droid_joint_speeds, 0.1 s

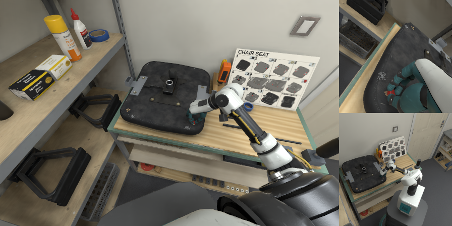R joints 4 43 118 68 -81 -34, 410 -286 113, 2 1 -100, 56 83 2, 3, tips 15 39 124, 24 56 126, 6 57 125, -10 43 56, -22 41 51. Torso joints 381. Base. Head -20 50. Camera 72 -31 677, 59 -22 -78, -34 -94 0

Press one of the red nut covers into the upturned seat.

[0.00, -0.01, -0.01, -0.01, 0.00, -0.01, 1.00, 0.000, 0.000, 0.000, 0.000, 0.000, 0.000, 0.000, 0.000, 0.000, 0.000, 0.000, 0.000, 0.000, 0.000, 0.000, 0.000, 0.000, 0.000, 0.00, 0.00, 0.00]
